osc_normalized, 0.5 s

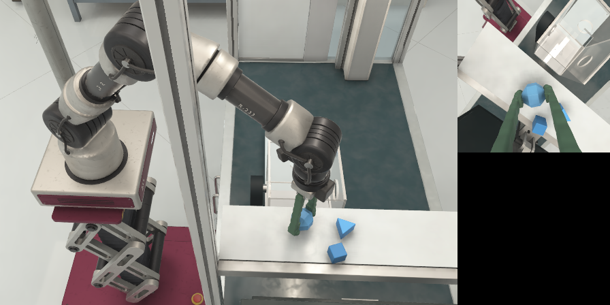R 571 -217 365, 0 0 -100, 62 78 0, 44. Camera 464 -700 1232, -6 61 -79, 100 5 -3

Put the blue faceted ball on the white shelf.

[-0.001, 0.003, -0.083, 0.000, 0.000, 0.000, 0.38]
